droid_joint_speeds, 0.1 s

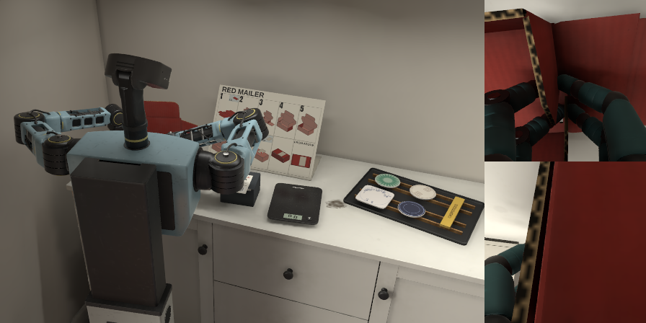R joints 93 10 -114 98 41 -68 8, 549 30 43, 71 6 -70, -13 99 -5, 28, tips 19 -20 131, 19 24 132, -19 21 131, -19 -20 131. L joints 82 53 -93 96 83 -81 -46, 498 254 17, 2 0 -100, -1 100 0, 0, tips 18 -2 126, 19 -15 128, -19 -5 129, -19 7 130. Torso joints 725. Base. Camera -1089 -471 1056, 85 14 -51, 17 -99 1

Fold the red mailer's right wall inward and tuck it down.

[-0.01, -0.01, 0.00, -0.02, 0.01, 0.01, -0.01, 0.80, 0.000, 0.000, 0.000, 0.000, 0.000, 0.000, 0.000, 0.000, 0.000, 0.000, 0.000, 0.000, -0.03, -0.01, 0.00, -0.03, -0.01, 0.02, -0.02, 1.00, 0.000, 0.000, 0.000, 0.000, 0.000, 0.000, 0.000, 0.000, 0.000, 0.000, 0.000, 0.000, -0.001, 0.000, 0.000, 0.00]
